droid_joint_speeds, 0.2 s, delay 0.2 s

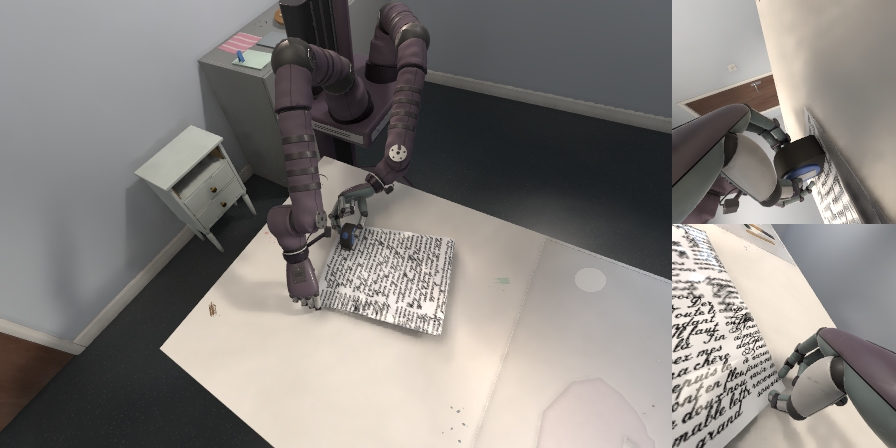R joints 64 29 2 87 12 11 -33, 332 -789 914, -1 1 -100, 69 -72 -1, 5, tips 16 31 140, 15 67 141, 6 35 80, -9 32 70, -22 32 62. L joints -53 87 13 53 69 37 170, 311 -584 948, 26 -88 -39, 96 27 2, 27, tips 15 -18 140, 24 -59 141, 6 -60 140, -9 -37 57, -23 -36 51. Torso joints 595. Camera 664 -994 1754, -40 42 -81, 83 54 -13

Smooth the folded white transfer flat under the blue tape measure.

[0.00, 0.00, 0.00, 0.00, 0.00, 0.00, 0.00, 1.00, 0.000, 0.000, 0.000, 0.000, 0.000, 0.000, 0.000, 0.000, 0.000, 0.000, 0.000, 0.000, 0.000, 0.000, 0.000, 0.00, 0.01, 0.00, 0.00, 0.00, 0.00, -0.01, 0.89, 0.000, 0.000, 0.000, 0.000, 0.000, 0.000, 0.000, 0.000, 0.000, 0.000, 0.000, 0.000, 0.000, 0.000, 0.000, 0.000]
